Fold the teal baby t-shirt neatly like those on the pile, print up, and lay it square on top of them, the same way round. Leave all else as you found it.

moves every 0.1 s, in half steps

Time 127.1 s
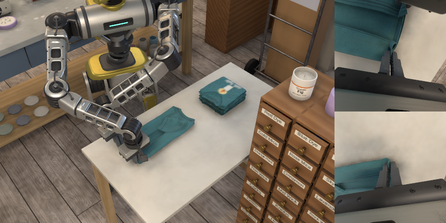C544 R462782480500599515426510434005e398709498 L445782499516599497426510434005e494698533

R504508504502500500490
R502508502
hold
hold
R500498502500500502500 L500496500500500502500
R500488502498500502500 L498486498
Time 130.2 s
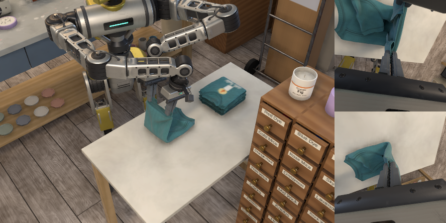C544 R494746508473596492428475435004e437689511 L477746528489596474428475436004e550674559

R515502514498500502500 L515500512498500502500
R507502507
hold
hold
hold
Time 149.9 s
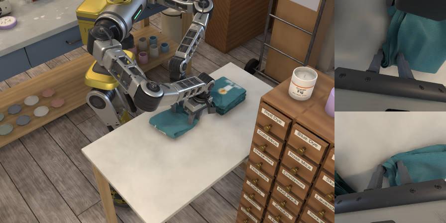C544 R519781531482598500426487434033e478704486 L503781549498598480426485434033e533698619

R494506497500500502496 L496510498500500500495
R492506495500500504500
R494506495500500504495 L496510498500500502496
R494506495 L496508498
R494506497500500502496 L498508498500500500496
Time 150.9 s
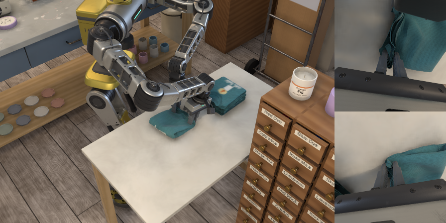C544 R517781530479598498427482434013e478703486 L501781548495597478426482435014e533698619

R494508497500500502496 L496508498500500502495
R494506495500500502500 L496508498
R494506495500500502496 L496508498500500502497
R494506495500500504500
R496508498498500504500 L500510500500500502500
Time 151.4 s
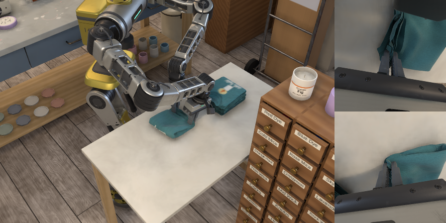C544 R517781529477597497427481434008e478703486 L500781547494597477427480435006e533699619

hold
L500508500
L500508500500500500500
hold
hold
L504506500506500499510
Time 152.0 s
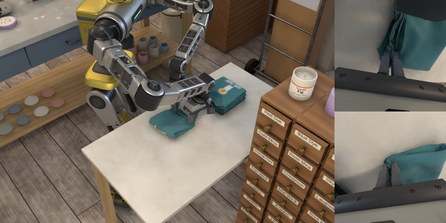C544 R517781529477597496427480435008e479703486 L500781547493597477427479435006e533699619

L506502503514502497522
L510502505517502496500
L509500507517502496512
L511498507516500498500
L511496507514500497507
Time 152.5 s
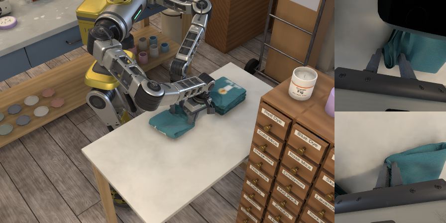C544 R517781529477597496427480435008e479703486 L503780549495600492426491434047e531697615

L509496507512500497500
L506498505
L504504502497500506500
L502508502491500513500
L500510500488500515500
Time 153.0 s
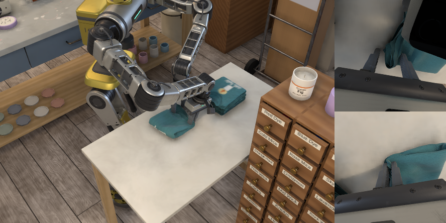C544 R517781529477597496427480435008e479703486 L504781550490599491426487434047e532698616

L502510500489500513500
L502508500493500507500
L500508498498500504496
hold
L494508495498502504495
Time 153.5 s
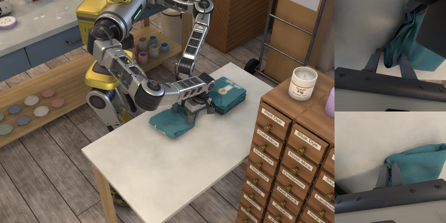C544 R517781529477597496427480435008e479703486 L504781550486598488427481434040e533700620

L495508493496502504500
L491506491496500504495
L489508491495500506500
L493508493495502506495
L491508491
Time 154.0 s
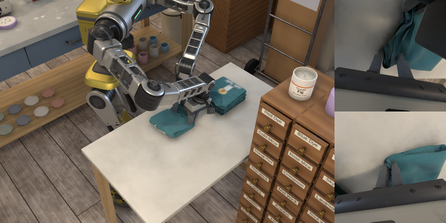C544 R517781529477597496427480435008e479703486 L503781550483598485427478435032e533701621

L493508493496500504495
L491508491495500506500
L493508493495500506496
L491508491493500507500
L493508493493500507495
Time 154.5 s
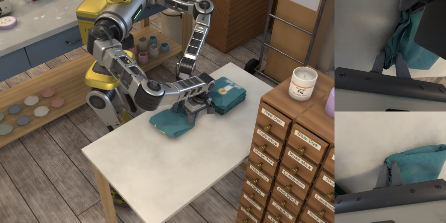C544 R517781529477597496427480435008e479703486 L502781548480596482428473436020e534702622

L491508493493500507500
L494508495493500507495
L493510493
L495510493498500504495
L495510493498500504500
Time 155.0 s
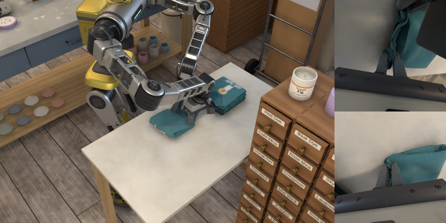C544 R517781529477597496427480435008e479703486 L501781548476595479429468437013e534704624

L495510493498500504495
hold
L494508495498500502497
L496508496
hold
hold
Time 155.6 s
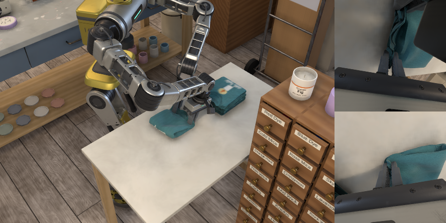C544 R517781529477597496427480435008e479703486 L500781547474594477430465438009e534705624

hold
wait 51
R496500498 L498500498502500498500
R494492497 L498492498502500496500
R496482498 L496484498502500496500
R498474498 L498476500505500494500
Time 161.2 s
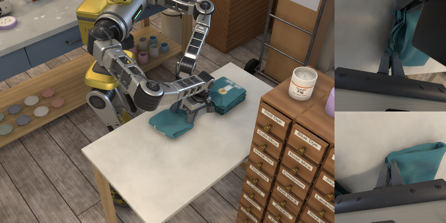C544 R516778529476597496427480434007e478702486 L500779547476595479429468437007e534703623

R498470498502500498500 L498470498505500494500
R498468500 L498466496505500494500
R498466498502500498500 L498464498507500495500
R496466496 L498462500507500495500
R494466497502500498500 L496462498505500492500
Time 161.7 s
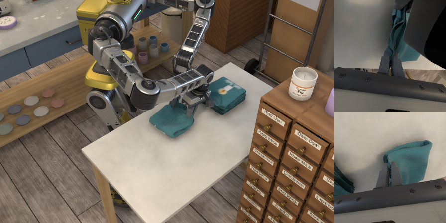C544 R515769528478598498427482434007e476698483 L499769546481597484428475435007e534695620

R496464500e493478491 L494462497505502492500
R496464498500500498500e493476491 L494464497507500495500
R496466500502500498500 L498466498507500495500
R498470500 L498470498505500494500
R500474500 L498472498504500496500
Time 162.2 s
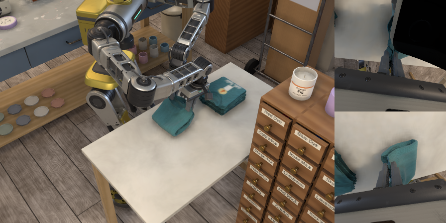C544 R514760528480598500427485434007e473693480 L498760545487598488426482435007e533688616

R500480500500500500500 L500478500504500496500
R500484500500500498500 L500484500
R498490500 L498492500
hold
hold
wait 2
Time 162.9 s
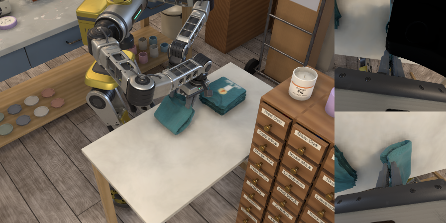C544 R514756528481598500427485434007e473691480 L498756545488599490426484434007e533685615

R502496500 L500496500500500498500
R502492500502500500500 L502492500
R502486500502500498500 L502488500502500498500
R500482500 L502484500
R500478500502500498500 L500480500502500498500
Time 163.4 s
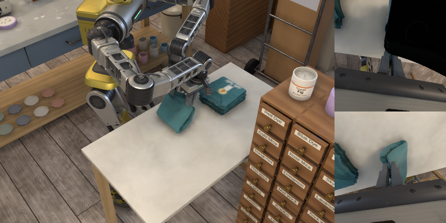C544 R514753528481598501426486434007e472690479 L499753545490599491426486434007e532684615

R502476502502500496500 L502478500
R502474504502500496500 L502476500502500498500
R502472504502500498500 L504472500502500496500
R504470502502500498500 L504470502502500496500
R506468503502500496500 L504468504502500496500
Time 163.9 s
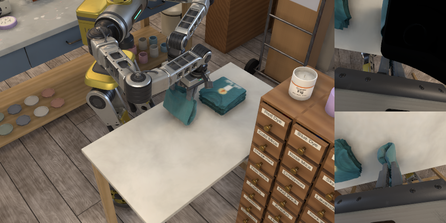C544 R515745529484599503426490433007e471688479 L499745546493599493426490434007e532679615

R506468505504500496500 L506466505504500496500
R506468505504500496500 L506464503504500496500
R507468507504500496500 L508466503504500496500e496472502
R509466507502500496500 L510468505504500496500
R515462510502500496500 L517464510504500496500
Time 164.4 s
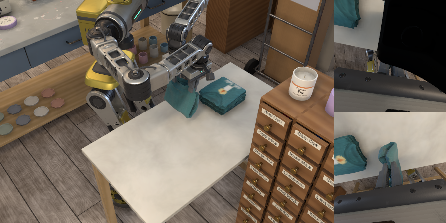C544 R517735531488599506426495433007e470684478 L502736547496600497425495434007e531672615

R521460512504502496500 L525460515505500494500
R531462515504502496500 L532458519505502494500
R538462518505500494500 L536460522505502494500
R542468522505500494500 L540466524
R544476527505500494500 L542476526504500496500
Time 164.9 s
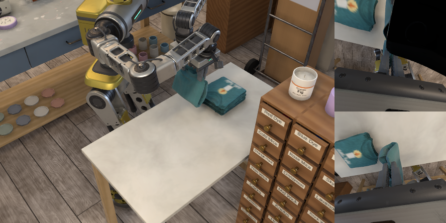C544 R527725536492599511425502434007e476680482 L511725553500600500425501434007e532666621

R543484529505502494500 L544486527505500494500
R542492526504502496500 L544494525505502494500
R544496525502500496500 L544498525505502494500
R546500523503500494500 L546500527505500494500
R546500525505502494500 L545498529504500496500
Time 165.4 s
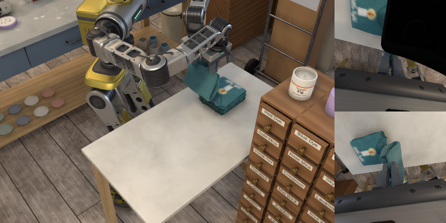C544 R538724542496599514425506434007e485680490 L522724560505600504424507435007e534665628

R546498527505502494500 L545498529504500496500
R545498529503500494500 L545498529503500494500
R545498531503500494500 L543498529503502494500
R543496531504500496500 L543500531504502496500
R541496528504500496500 L545500531504500496500
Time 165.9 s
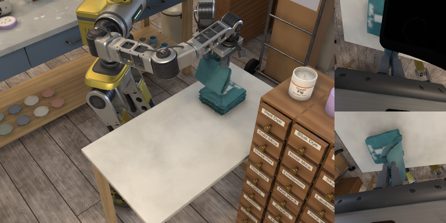C544 R552723551500598518425512435007e493680499 L536723569509599508424512436007e536665635

R541496528503502494500 L545500531502500496500
R541496530503502494500 L545498529502500496500e502492524
R543496529504500496500 L544498527504500496500
R542500526504500496500 L542496524505500494500
R538502526502502496500 L542498526
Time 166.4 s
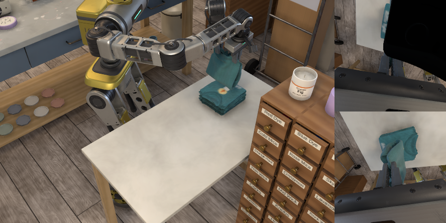C544 R563722559504598521425517436007e499679510 L548723576513599511425517436007e537664642

R536500526502502496500 L539498528502502496500
R536500526502500496500 L535500528502502496500
R534500524502500496500 L534500524502500496500
R532500521502502496500 L532500521
R530500519 L528502519502500498500
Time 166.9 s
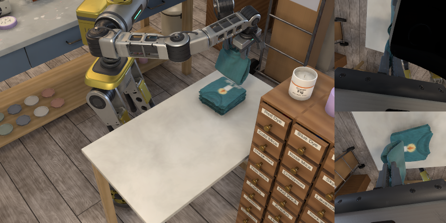C544 R572723565506597523425520437007e504679521 L557723583515598512425519437007e537665647

R526500517500500496500 L524502517
R522500516 L521500514502500498500
R519500512 L517500510
R513500509502500498500 L513500507
L508500505500500498500
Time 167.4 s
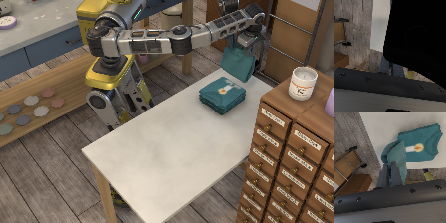C544 R578723569508597524425522438007e506679531 L563723586516598514425521438007e538666649

hold
hold
hold
hold
hold
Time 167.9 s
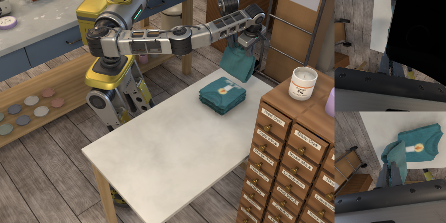C544 R578723569508597524425522438007e506679531 L563723586517598514425522438007e538665649

R504510502502500496500 L502508502504502496500
R508518505507500493500 L506516505507502493500
R508520505507500491500 L508518505507500491500
R508518505507500491500 L508518505507500491500
R506516505509500489500 L506518505509500489500
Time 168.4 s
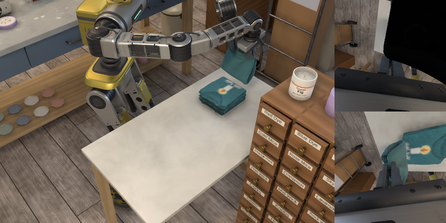C544 R580727570516594530427531439007e505682526 L565727588524595519427531440007e538666647

R506514505509500489500 L506516505509500489500
R506514503509500489500 L508514505509500489500
R506512503511500489500 L506514505509500489500
R506512501511500487500 L504514502511500487500
R506510501509500487500 L504514502509500487500
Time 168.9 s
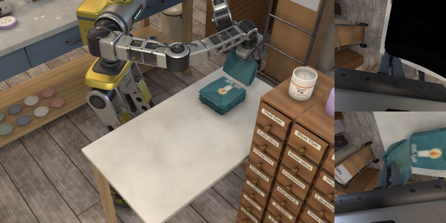C544 R581731571526589538432545443007e503688518 L566731589535589529431545443007e538667643

R500512498507500491500 L500512500507500491500
R496510498507500495500 L496510498505500494500
R491510491504500496500 L491508493504500496500
R485508488502500496500 L483508486504500496500
R482506484502500496500 L480508484502500496500
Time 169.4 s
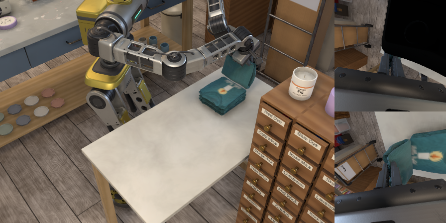C544 R579733569531585542434551445007e500691511 L564734587539586532433551445007e537667639

R480506482504500496500 L478508482502500496500
R480508484504500496500 L478508482502500496500
R480508484 L478506482502500496500
R478506484502500498500 L478506482502500496500
R476508481502500496500 L478506482504500498500
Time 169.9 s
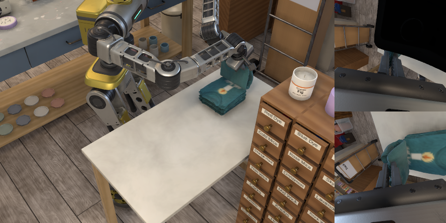C544 R573735564533583545436555447007e494694501 L557736581542584534435555447007e536668632

R476508479502500496500e477502468 L478506482504500498500
R478508480504500496500 L476508479502500496500
R480508484 L476508479502500496500
R478510484502500498500 L478506482502500496500
R480510482502500496500 L480510484502500496500
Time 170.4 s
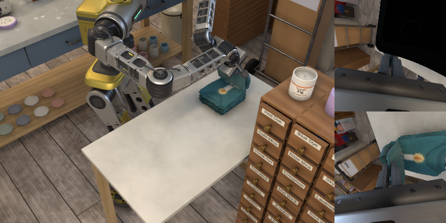C544 R567738559536581547437558448007e488695493 L551738576545581537437558448007e534669624

R480514482502498496500 L480514482
R478516482502498498500 L480516484502500498500
R480516484502500498500 L481516486502500496500
R480518484502500496500 L481518486502500496500
R480518484502500496500 L483518486502500498500
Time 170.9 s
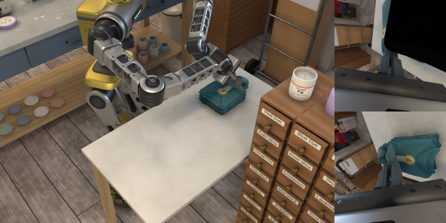C544 R561742554539578549440561449007e481698487 L546743572547579538439561450007e532673617

R480518484502500498500 L484518484502500498500
R481520486504500498500 L482520482502500496500
R485520488 L484520484502500496500
R487520489502500498500 L485520488502500498500
R487520489502500496500 L485520490502500498500
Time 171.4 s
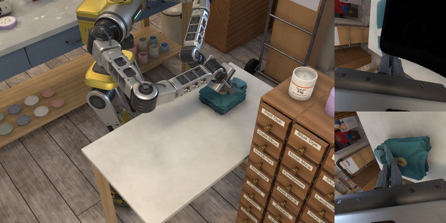C544 R556748550540576551441564451007e475702483 L541748568549577540440563451007e529677611

R487522491 L487520491
R489524491500500498500 L487522491502500498500
R489526493500500498500 L489524493502500498500
R489526493502500498500 L493522493
R491524493502500498500 L495520491500500498500
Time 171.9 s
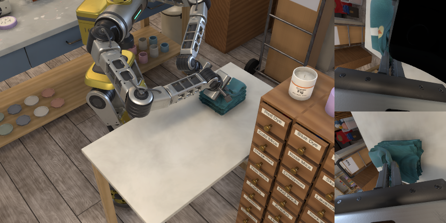C544 R553755548542575552442566452007e470705481 L538754566550576542441565452007e527681606

R494522495 L493522491
R494520495 L491522493
R495518493 L492520495
R494518495 L494520495
R496518498 L496520498
